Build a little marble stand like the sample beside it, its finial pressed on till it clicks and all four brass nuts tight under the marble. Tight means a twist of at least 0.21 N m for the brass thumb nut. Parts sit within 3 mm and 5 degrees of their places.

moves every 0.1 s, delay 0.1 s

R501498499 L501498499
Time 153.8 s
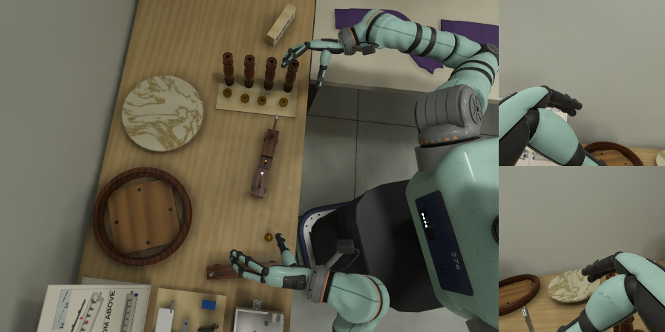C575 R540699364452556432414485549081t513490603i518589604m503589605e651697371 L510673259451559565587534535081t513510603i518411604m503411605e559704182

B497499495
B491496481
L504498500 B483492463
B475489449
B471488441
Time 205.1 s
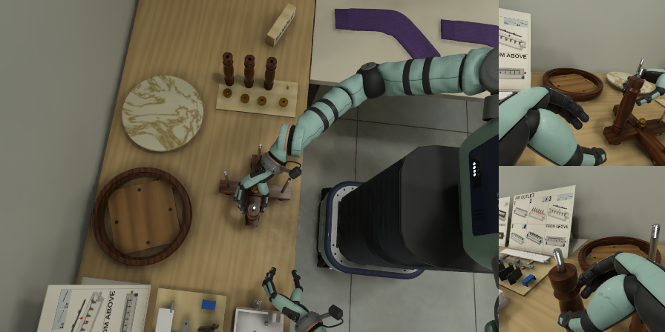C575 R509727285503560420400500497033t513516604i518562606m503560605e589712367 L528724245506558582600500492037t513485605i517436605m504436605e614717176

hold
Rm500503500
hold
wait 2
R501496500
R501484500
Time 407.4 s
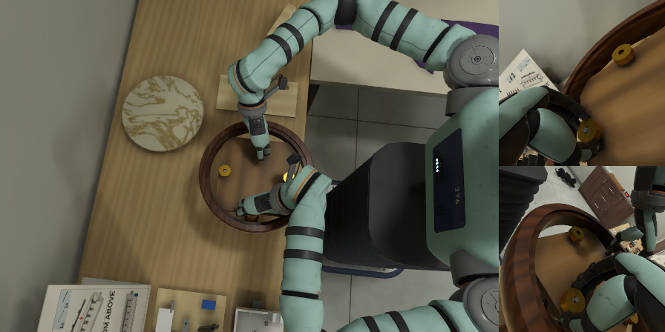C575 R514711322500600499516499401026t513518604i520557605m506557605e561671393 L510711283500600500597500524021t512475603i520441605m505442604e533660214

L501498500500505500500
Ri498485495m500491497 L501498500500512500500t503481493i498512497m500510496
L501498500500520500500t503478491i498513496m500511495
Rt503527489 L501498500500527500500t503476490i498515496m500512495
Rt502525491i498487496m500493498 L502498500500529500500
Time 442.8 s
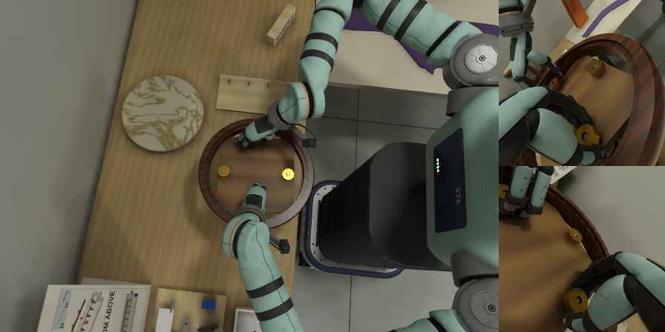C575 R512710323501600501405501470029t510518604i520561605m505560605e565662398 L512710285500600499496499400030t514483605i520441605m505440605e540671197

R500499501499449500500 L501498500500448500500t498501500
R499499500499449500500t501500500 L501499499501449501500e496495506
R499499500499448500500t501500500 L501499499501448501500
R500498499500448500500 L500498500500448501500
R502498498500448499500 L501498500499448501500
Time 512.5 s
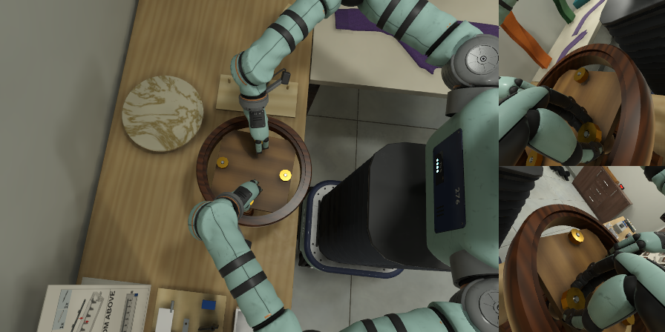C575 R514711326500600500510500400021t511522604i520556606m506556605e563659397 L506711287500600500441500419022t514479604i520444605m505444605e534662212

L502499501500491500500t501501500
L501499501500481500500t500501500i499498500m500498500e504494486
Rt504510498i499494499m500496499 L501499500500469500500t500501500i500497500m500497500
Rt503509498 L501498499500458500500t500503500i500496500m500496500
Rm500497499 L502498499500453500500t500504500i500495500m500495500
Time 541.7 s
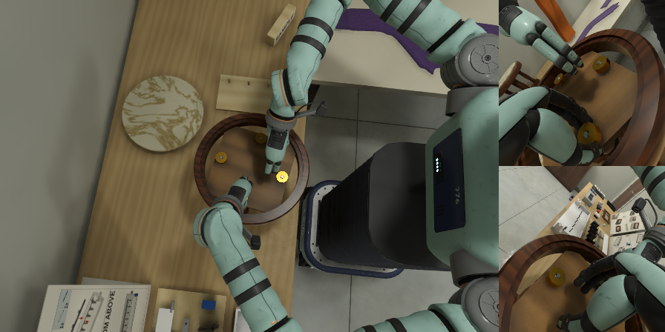C575 R522703310500600500473500404038t513514605i520565606m505565605e563651396 L503711289500600500467500406023t513480604i520444606m505444606e535661209

R505499492500482501500 Lt502492499i500505499m500504499
R505499492500482501500 Lt502485496i499508498m500507497
R505500492500481500500e491507488 Lt503477492i498513496m500512495
R505500493500481500500 Lt503477492
R505499493500481500500 Lt503480494i498512497m499511496
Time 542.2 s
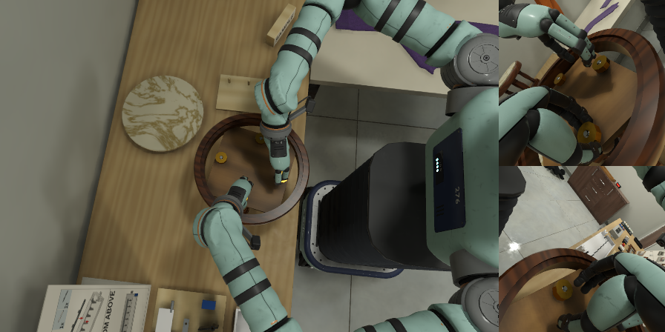C575 R524704306500600500510500400038t513514605i520565606m505565605e559655391 L503711289500600500467500406021t513478604i520444605m505444605e535661209

R505499492500481500500 Lt503483495i498511497m499510497
R505500492500482500500 Lt503485496i499509497m499508497
R504501493501482500500 Lt502489497i499507498m500506498
R504501493501481500500 Lt502492498i499505498m500504498
R504504494500482500500 Lt502495499i499504499m501503499
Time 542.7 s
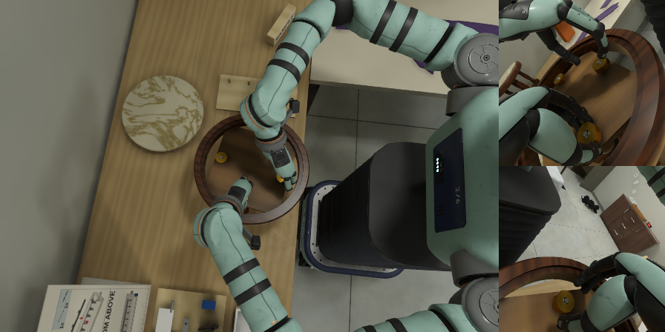C575 R526705302500600500545500411038t513514605i520565606m505565605e554659383 L503711289500600500467500406022t513478604i520444605m505444605e535660209

R503509497500483500500 Lt502496499i499504499
R502512499500484501500 Lt502492499i499506499m500505499
R501511499500487501500 Lt502486497i499509498m500508497
R502507500500491500500 Lt503482495i498510497m500510496
R502502500 Lt503484495m500509496
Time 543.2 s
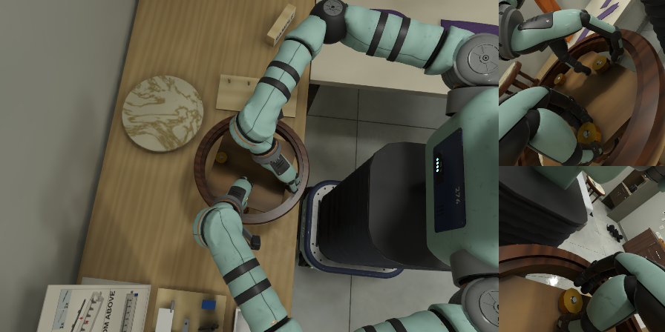C575 R527710301500600499569499428038t513514605i520565606m505565605e550663376 L503711289500600500467500406022t513478604i520444605m505444605e535660209

Lt501487496i499508498m500508497
Lt502493498i500505499m500504499
Lt501492498i500505499m500504499
Rt500501500i500498500m500499500 Lt501494499i499505499m500503499
R501499501t500507500i500492500m500494500 Lt501496500i499504500m500502500
R502499502t500512500i500488500m500488500 Lt501497500i500503500m500501500
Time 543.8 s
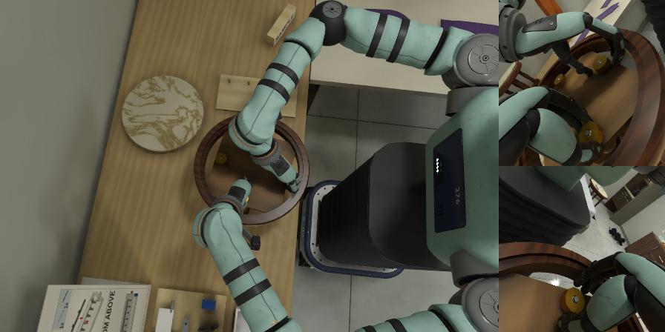C575 R527711301500600499570499429037t513514605i520564606m505564605e550664375 L503711289500600500467500406018t512477604i520445605m505447605e535660209

Rt500507499i500496499m500497499 Lt501497500m500501500
Rt502520494i499490497m500491497 Lt501498499i500503499
Rt504534485i498483493m499485493 Li499502499
R502498500t505540478i497478491m499481491 Lt501498499m500501499
R502498500501504500500t505538479 Lm500501500
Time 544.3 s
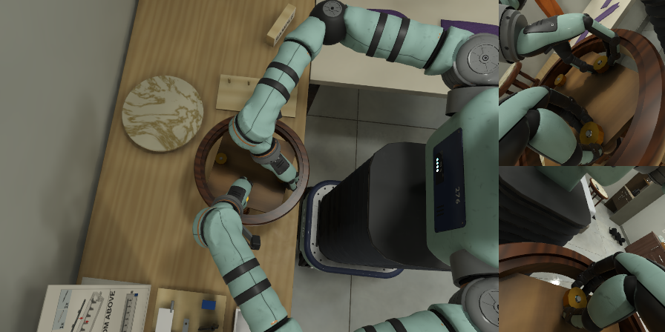C575 R527711302500600499570499429020t513524604i520557605m505557604e550664375 L503711289500600500467500406022t512480604i520444606m505446605e535660209

R502498499500511500500t506539478i497477491m499480491 Lt502493499i500504499m500502499
R501497499500516500500 Lt502488498i499506499m500504499
R501498500500519500500t508539478e506496514 Lt503482495i499510497m500507497
R501498500500520500500m504481491 Lt503480495m500508497
R502497499500520500500t510535481i493480492m505485493 Lt503484496m500507498
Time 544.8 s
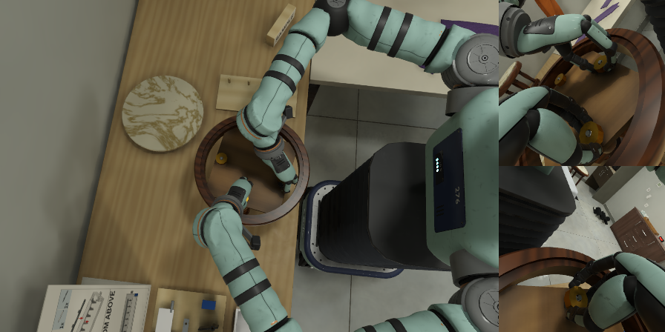C575 R527711302500600500550500413015t508526603i524555605m499553604e553663380 L503711289500600500467500406021t512479604i520444605m505446605e535660208

R502498499500520501500t510532484m505486494 Lt502487497i499508498m500505498
R502498500500520500500t511529486i494482493m503487494 Lt502490498i499507499m500504499
R501498501500520500500t512527488i497483494m502489495 Lt502492499i499506499m500503499
R501498501500520500500t513525490i497485495m501489495 Lt502494499i499505499m500502499
R502498501500514500500t514523491m500490496 Lt502495499
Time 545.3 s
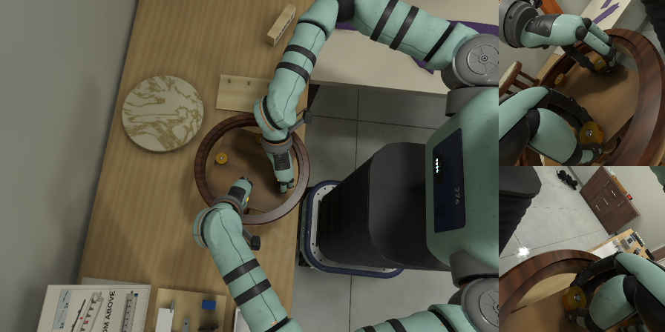C575 R527711302500600500514500401017t506526603i522556605m505556605e556661387 L503711289500600500467500406022t513479605i520444606m505445605e535660208

R501498501500506500500t515521492i496486495 Lt502496499i499504499m500502500
Rm500490496 Lt502497499
Rt516523491i496483495m500489496 Li500503499m500501500
Rt514526489i496482494m500488495 Lt501498500
Rt508513497i498491498m500494498 Lt501496499i500504499m500502499
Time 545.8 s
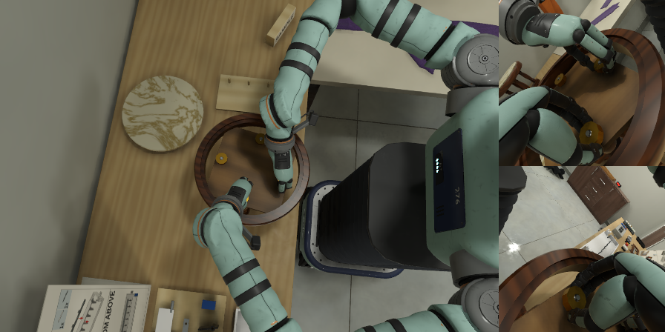C575 R527711302501600499506499400018t507525603i521557606m505556605e557660389 L503711289500600500467500406023t513480604i520444606m505445606e535660209

Rt499500500i500500499m499500500 Lt501491499i499506499m500504499
Rt500499500i500501500m500501500 Lt502488497i499507498m500505498
Rt500498500i500502500m500502500 Lt502487497
R501498500t501498500i499502500m500502500 Lt502490498
Rt501497500i499503500m500503500 Lt502493499i499505499m500503499
Rt503492501i499507500m500507500 Lt502494499
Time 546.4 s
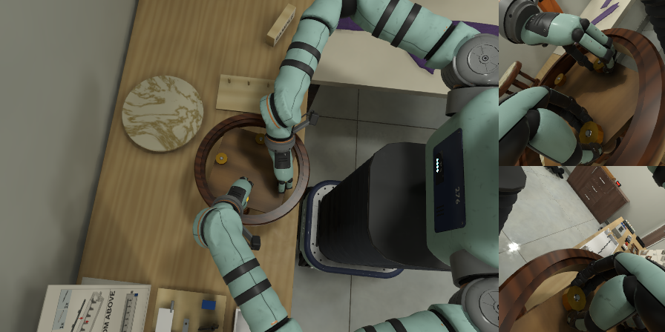C575 R527711302500600500505499400024t506523603i522560606m505559605e557659389 L503711289500600500467500406021t513479604i520444605m505446605e535660209

Rt505493501i499506500 Li499504499m500502500
Rt505494501i499503500m501503500 Lt502495499
Rt504497500i499499499m501499500 Lt502496499
Ri500498500 Li500503499m500501499
Rm500499500 Lt501497500
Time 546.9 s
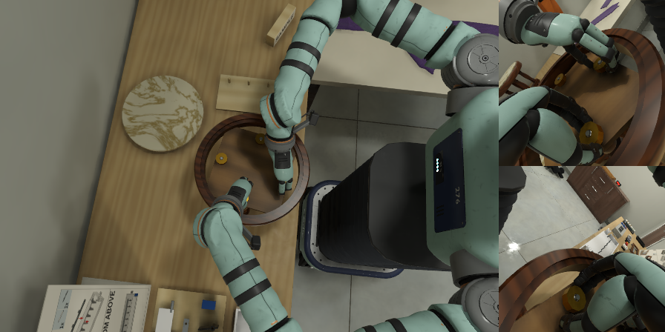C575 R527711302500600500505500400037t511515604i520565605m506564605e557659389 L503711289500600500467500406023t513480604i520444605m505445606e535660209

Rt501500500 Lt501493499i500504499m500502499
Lt502489498i499506499m500504499
Lt502485496i499508498m500506498
Lt501493498i499504499m500503499
R502498500500501501500 L502499499t500501500i500499500m500499500
Lt500502500
R501498500500500500500 Lt500503500i500498500m500498500
Lt500503500i500498500m500497500
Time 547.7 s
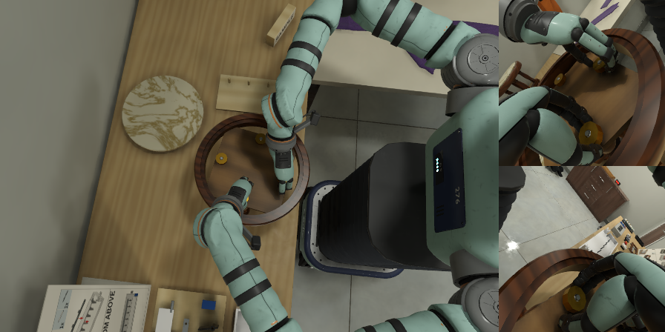C575 R527711302500600500504500400036t512515604i520564606m505563605e558659389 L503711289500600500467500406025t512481604i520443605m505444605e535660208

R501499499 Lt500504500i500496500m500496500
Lt500505500i500493500m500491500
L501498500m500493500
hold
hold
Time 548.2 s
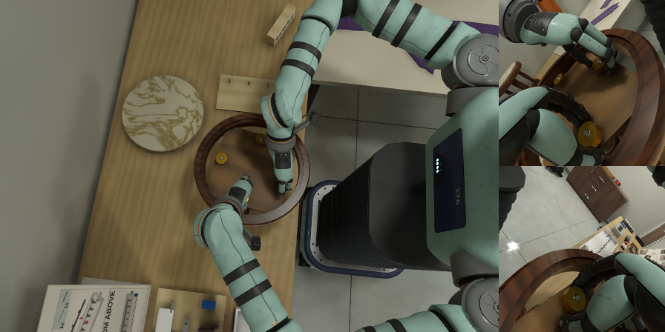C575 R527711302500600500504500400036t512515604i520564606m505563605e557659389 L503711288500600500467500406038t512486604i520436605m506436605e535661208

hold
hold
R501499500500503500500 L501492500
R501499500500508500500 L500482501
R502499500500513500500 L497481506500495500500
R502499500500515500500 L494486514500489500500
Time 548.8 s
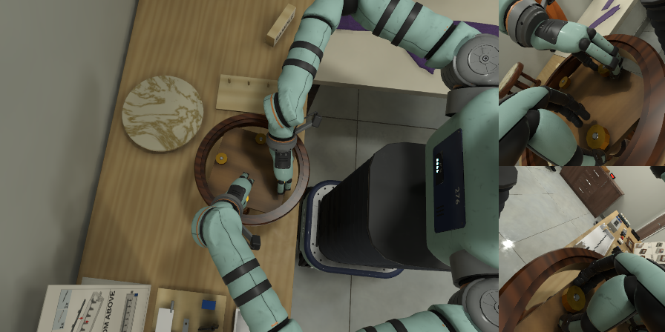C575 R527711302500600500496500400036t512515604i520564606m505563605e558659390 L502706289500600500468500405039t512487604i520435605m506435605e534659209

R501498500500517500500 L492492519500485500500
R501498499500517500500 L490495521500483500500e496490516
R501499499500517500500 L489496522500482501500
R501499500500517500500 L490497522500482501500
R502498500500516500500 L490499522500482501500
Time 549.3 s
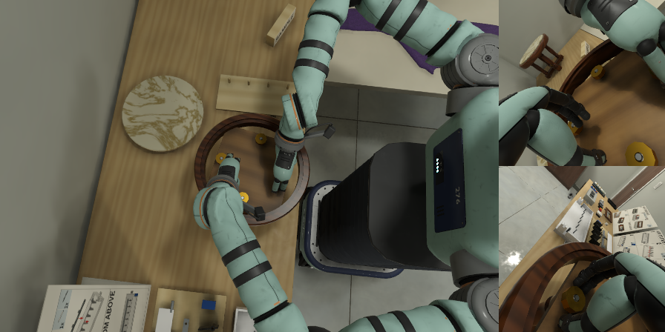C575 R527711302500600500464500407036t512515604i520564606m505563605e559654391 L496703300500600500498500400039t512487604i520435605m506435605e533653215

R502498499500516500500 L490500522501482501500
R502499499500517500500 L490501521501482501500
R502499499500517500500 L490501520500482501500
R501499499500517500500 L493504516500486501500
R501499499500517500500e496496494 L497509510500492500500
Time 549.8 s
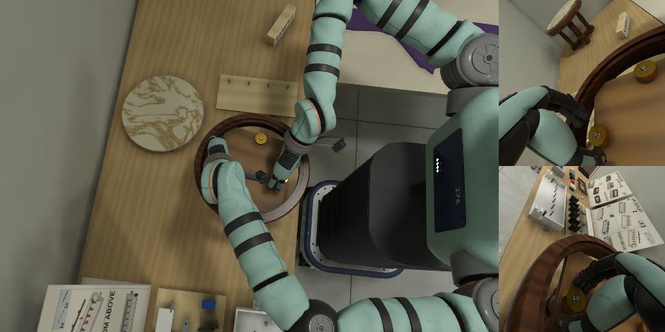C575 R527711302500600499436500423036t512515604i520564606m505563605e559652391 L490705312500600500531499405039t512487604i520435605m506435605e532649226

R501498499500517501500 L499512504500496500500
R501498499500517501500 L500514500
R502499498500517500500 L501509499
R501499499501517500500 L502504499
R501499500501515500500
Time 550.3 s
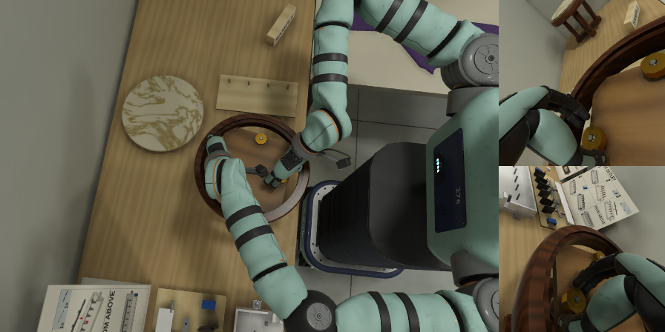C575 R527711301500600499415499448036t512515604i520564606m505563605e556650387 L490710314500600500536500407039t512487604i520435605m506435605e532651229

R500499499500513500500
R500499500500509500500
hold
hold
hold
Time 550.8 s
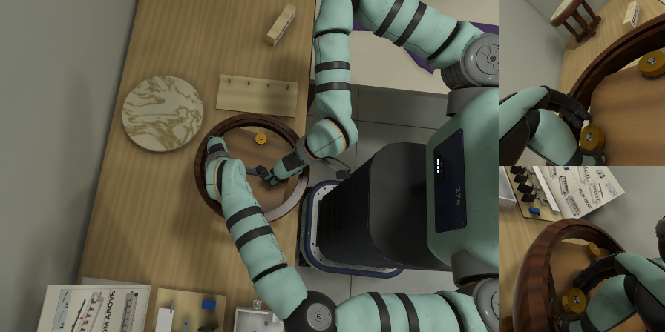C575 R527711301500600500407500463036t512515604i520564606m505563605e554649383 L490711314500600500536500407039t512487604i520435605m506436605e532651229

hold
L500500500500500500500
hold
hold
hold
L501500500
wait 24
Rt500502500i500497499m500498500 L501500498t500497500i500503500m499501500
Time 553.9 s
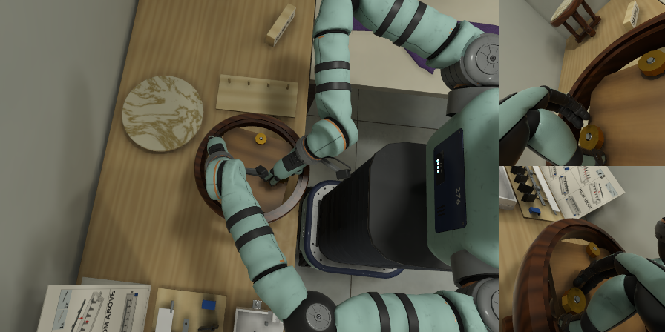C575 R527711301500600500407500463036t512515604i520564606m505563605e554649383 L490711314500600500536500407039t512487604i520435605m506437605e532651229

Rt500505500i500494499m500495500 L502500497t500492500i500508500m500507500
R501499499i500494500 Lt500488500i500512500m500511500
R502498499t500504500m500495500 Lt501494500i499503500m500502500
Rt500504500i500497500m500496500 L501498499t502480494i498510497m499508497
L501498499500501500500t504466485i497517494m499516493
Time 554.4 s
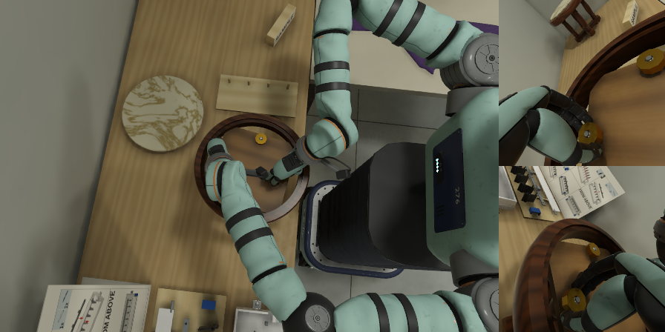C575 R527711301500600500407500463026t513519604i520558605m505558605e554649383 L490711313500600500536500407023t513478605i520443606m506443605e532651228

Rt501507499i499496499m500497499 L502498499500507500500t505459477i497522491m499521490
R501499500t502523492i498488496m499489495 L501498500500514500500t505461478m499519491
Rt504535483i497481493m499482491 L501498500500517500500t504464481m499518492
Rt504532485i497483494m499484493 L502498500500518500500t503462479m499517492
Rt503526490i498485496m500487495 L501498500500519500500t502461478i500523491
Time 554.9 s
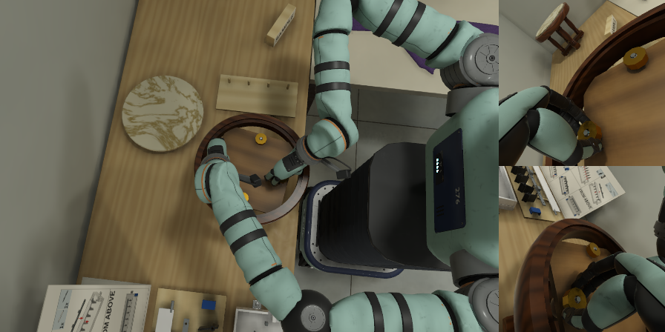C575 R528711301500600500407500463020t512524604i520556605m504556604e554649383 L490711313500600500516500401018t516476604i517443605m504447604e531656229

Rt503521492i498487496m500489496 L502498500500519500500t499465482i501521492m501514493
Rt502520493i498488497m501490497 L503498500500518500500t497464480i500523491m501515492e501507517
Rt502517494i498491497m501492497 L503498500500519500500t495466482i498521492m501514493
Rt501513496i498493498m501494498 L504498500500519501500t493468484i496520493m500513494
Rt500509498i499494499m500496499 L503498500500518501500t492470486i496519494m501512495
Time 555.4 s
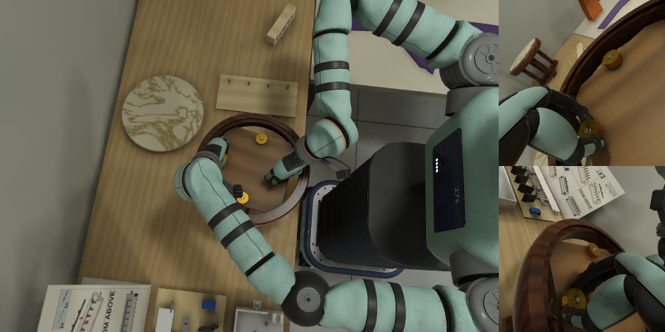C575 R527711301500600500407500463021t513522604i520556605m505556605e554649383 L489711313500600500480500402018t520475604i521443605m503447604e532662237

Rt500504500i499497500m500499500 L503498499500511500500t491471487i497518494m502511495
Rt499503500 L503498499500504500500t490472487
Ri499498499 Lt489473488m502511495
Rt499503499 Lt488474488i497517494m501511495
Lt494480492i498513496m500509496
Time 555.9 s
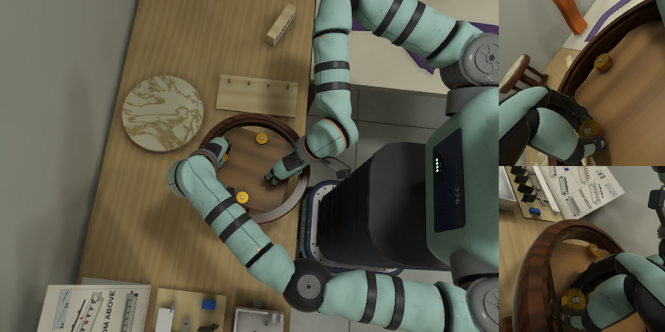C575 R527711301500600500407500463023t513521605i520557605m505556605e554649383 L490711313500600501468501405019t519476604i521443606m505445605e532663242

Rt500505498i499496499 Lt497493498i500504499m500503499
Rt500510498i499493499m500495499 Lt501500500i501499500m500501500
Rt501518495i499490498m500492497 Lt500501500i501499500m500499500
Rt502526491i498486496m499487495 Lt500502500i500498500m500498500
Rt502524492m499489495 Lt499502500i500498500m500498500
Rt501516495i498491497m500492497 Lt498507500i500495500m500495500
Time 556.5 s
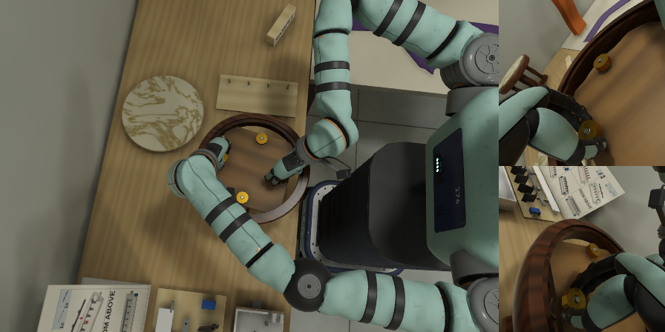C575 R527711301500600500407500463020t513523604i521556605m505555605e554649383 L490711313500600500467500405025t521478604i521439606m504442605e532663242

Rt500509497i499494498m501496498 Lt495508501i500495500m501492500
Rt500506498i499496499m501497499 Lt494506501i499497500m501492500
Rt500504499i499497499m500498499 Lt495503500i499500500m501497500
Rt500505499 Lt496501500
Rt500509498i499495499m500496499 Lt498500500m500502500
